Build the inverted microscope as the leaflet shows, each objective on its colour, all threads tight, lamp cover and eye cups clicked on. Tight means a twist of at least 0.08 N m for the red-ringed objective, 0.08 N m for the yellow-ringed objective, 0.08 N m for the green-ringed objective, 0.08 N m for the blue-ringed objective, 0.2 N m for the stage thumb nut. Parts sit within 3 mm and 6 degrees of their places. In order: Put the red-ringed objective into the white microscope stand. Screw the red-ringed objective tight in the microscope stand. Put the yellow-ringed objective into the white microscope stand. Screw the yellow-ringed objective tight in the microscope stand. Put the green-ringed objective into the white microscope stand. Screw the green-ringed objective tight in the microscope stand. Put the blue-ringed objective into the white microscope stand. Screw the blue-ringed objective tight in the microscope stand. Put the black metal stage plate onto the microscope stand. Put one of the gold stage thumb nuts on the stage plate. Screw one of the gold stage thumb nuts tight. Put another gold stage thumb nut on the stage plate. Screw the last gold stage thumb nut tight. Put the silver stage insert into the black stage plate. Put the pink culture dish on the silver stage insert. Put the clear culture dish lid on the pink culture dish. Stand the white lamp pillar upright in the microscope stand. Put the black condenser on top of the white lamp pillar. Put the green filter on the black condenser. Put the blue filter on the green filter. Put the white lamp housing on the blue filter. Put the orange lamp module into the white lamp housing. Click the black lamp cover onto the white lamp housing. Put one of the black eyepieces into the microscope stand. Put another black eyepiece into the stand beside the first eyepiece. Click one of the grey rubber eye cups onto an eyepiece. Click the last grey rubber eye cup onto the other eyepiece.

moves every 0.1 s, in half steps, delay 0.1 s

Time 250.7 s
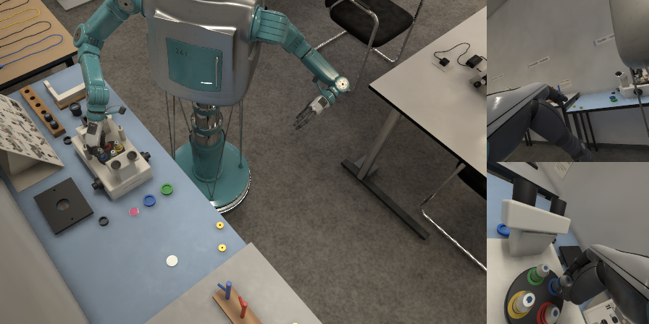C557 R389834469501600500473501404010t515529624i516564625m507545569e372782562 L577829513432567471521556580096t515512623i521394624m504394625e564778574

Rt502496500i499504500
Rt499497499i501503499
Rt492499500i507501500
Rt486503500i512497500
Rt485507500i514493500
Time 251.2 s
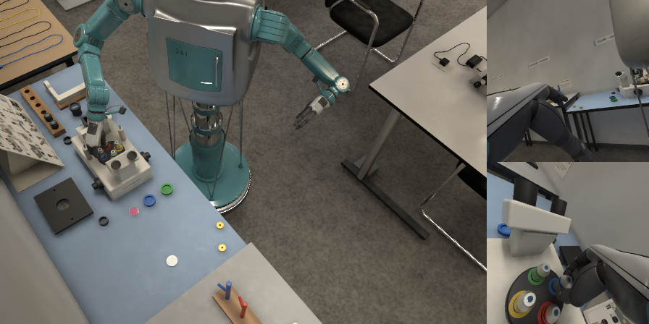C557 R390835469501600500473501404014t509526624i522567625m506545570e372782562 L577829513432567471521556580096t515512623i521394624m504394625e564778575

Rt490508500i509492500
Rt498509499i502492499
Rt505509499i496491498
Rt507509499i494491498
Rt507504500i495495499
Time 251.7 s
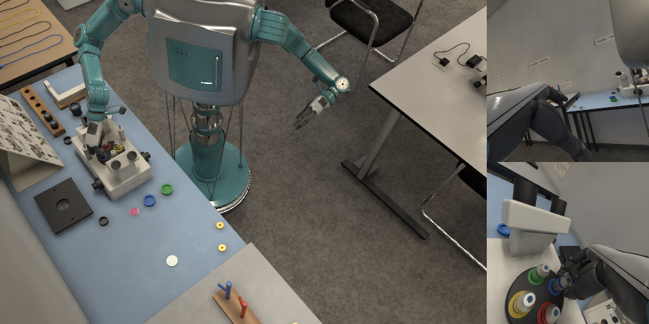C557 R390834469501600500473501404000t502536624i528558625m506545570e372782562 L577829513432567471521556580096t515512623i521394624m504394625e564778574

Rt508504500
Rt509504499i496496498
Rt509504499i495496498
Rt510504498i494496497
Rt510505498i493495497
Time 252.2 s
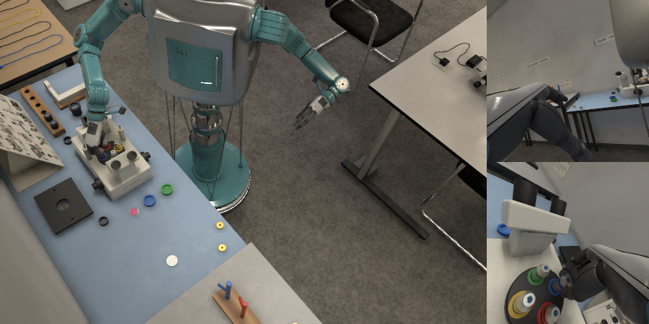C557 R390834469501600500473501404005t505533624i524561626m506545570e372782562 L577829513432567471521556580096t515512623i521394624m504394625e564778574

Rt511506498i494494498
hold
Rt508508498i498492498
Rt503499500i498501500
Rt502496499i498504499
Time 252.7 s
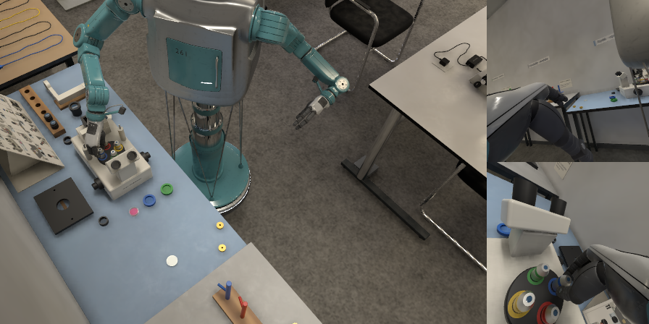C557 R389834469501600500473501404010t515529624i515564626m507545569e372782562 L577829513432567471521556580096t515512623i521394624m504394625e564778574

hold
Rt495498499i504502499
Rt489501500i511499500
Rt485506500i515495500
Rt488508500i512493500
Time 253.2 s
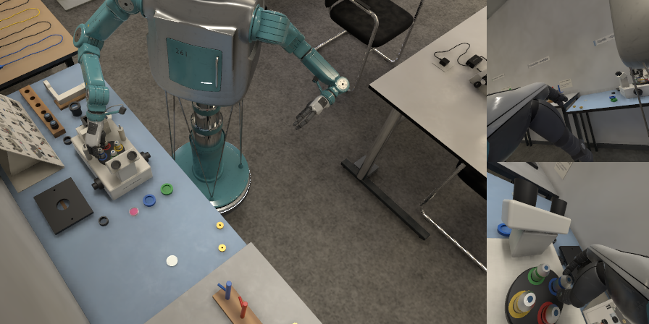C557 R390834469501600500473501404014t509527624i522567625m506545570e372782562 L577829513432567471521556580096t515512623i521394624m504394625e564778575

Rt495508500i505492500
Rt502509500i498491499
Rt506509499i494491498
Rt507506500
Rt507504500i496495499
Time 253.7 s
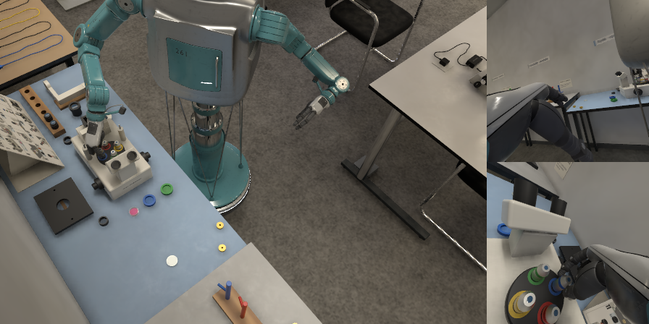C557 R390834469501600500473501404001t502536624i527558625m506545570e372782562 L577829513432567471521556580096t515512623i521394624m504394625e564778575

Rt508504499i496495498
Rt509504499i495496498
Rt510504498i494496497
Rt510505498i493495497
Rt510506498i494494498
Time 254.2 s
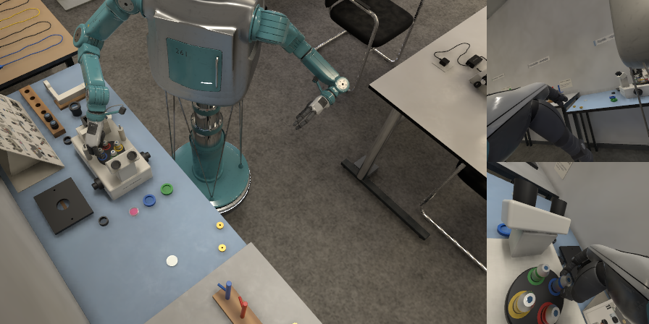C557 R390835469501600500473501404007t508531624i521562625m506545570e372782562 L577829513432567471521556580096t515512623i521394624m504394625e564778574

Rt509507498i495493498
Rt508508498
Rt505500500i498500500
Rt503497500i499503500
Rt502496500i499504500
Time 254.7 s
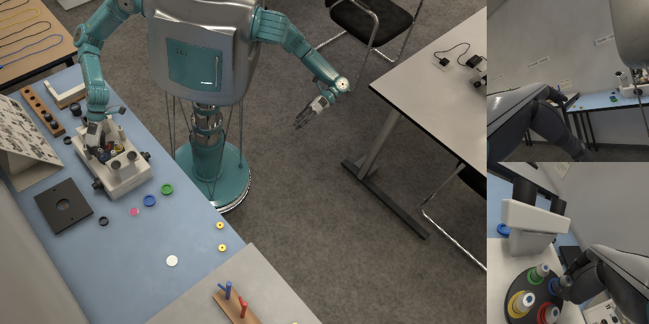C557 R390834469501600500473501404011t516528624i515565626m507545570e372782562 L577829513432567471521556580096t515512623i521394624m504394625e564778574

Rt498497499i502503499
Rt491500499i508500499
Rt485504500i513496500
Rt485507500i514493500
Rt492508500i508493500
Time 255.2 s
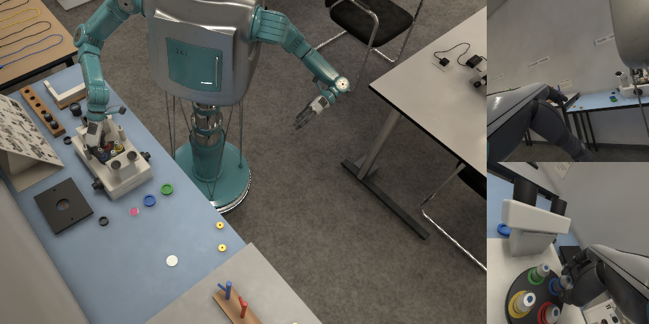C557 R390834469501600500473501404010t503529624i528564625m506545570e372782562 L577829513432567471521556580096t515512623i521394624m504394625e564778575

Rt500509499i501492499
Rt506509499i495491498
Rt506508499i494491498
Rt507505500i496495499
Rt506503500i496496499
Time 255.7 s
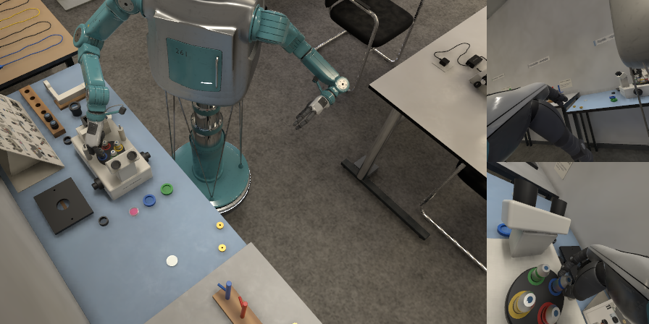C557 R390834469501600500473501404000t503536624i527557625m506545570e372782562 L577829513432567471521556580096t515512623i521394624m504394625e564778575

Rt507503499i495496498
Rt508503499i494496498
Rt509503498i494496497
Rt510504498i494495497
Rt510506498i495494498
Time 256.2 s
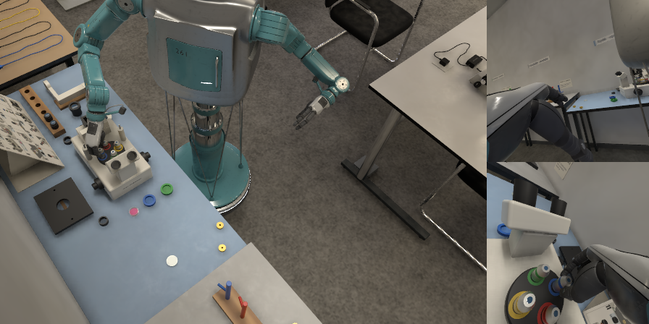C557 R390834469501600500473501404007t509531624i520562625m506545570e372782562 L577829513432567471521556580096t515512623i521394624m504394625e564778574

Rt508507498i496493498
Rt507508498
Rt503498500i498502500
Rt502496500i499504500
Rt499496500i500504500
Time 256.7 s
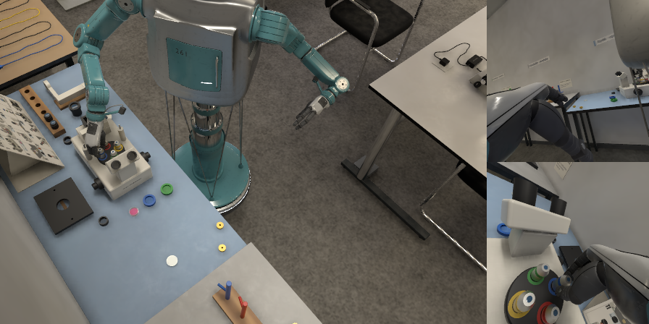C557 R390834469501600500473501404012t516528624i515565625m507545570e372782562 L577829513432567471521556580096t515512623i521394624m504394625e564778574

Rt493498500i505502500
Rt487502500i512498500
Rt484506500i514494500
Rt489508499i510492499
Rt497509499i503492499
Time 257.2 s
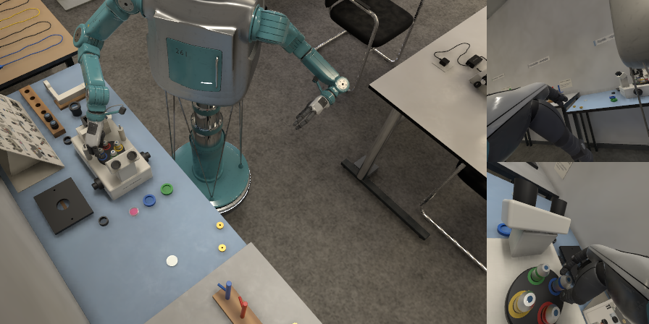C557 R390834469501600500473501404008t500530624i529562625m506545570e372782562 L577829513432567471521556580096t515512623i521394624m504394625e564778574

Rt504509499i497491498
Rt507509499i495491498
Rt508505500i496494499
Ri496495499
Rt508504499i495496498
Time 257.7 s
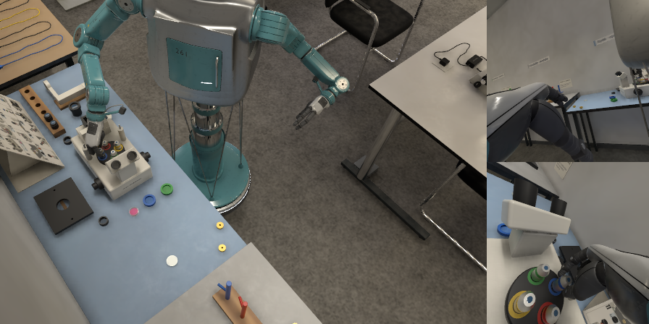C557 R390834469501600500473501404001t503535624i527558625m506545570e372782562 L577829513432567471521556580096t515512623i521394624m504394625e564778574

Rt509504499i495496498
Rt510504498i494496497
Rt511505498i494495497
Rt511506498i494494498
Rt509507498i495493498
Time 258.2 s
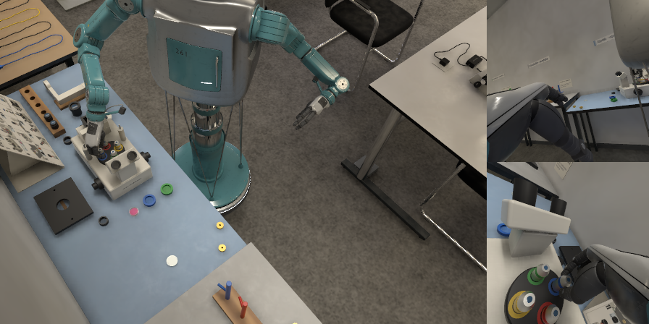C557 R390835469501600500473501404008t509531624i520563625m506545570e372782562 L577829513432567471521556580096t515512623i521394624m504394625e564778574

Rt508508498
Rt504500500i498500500
Rt503496500i499503500
Rt501496500i499504500
Rt496497499i503503499
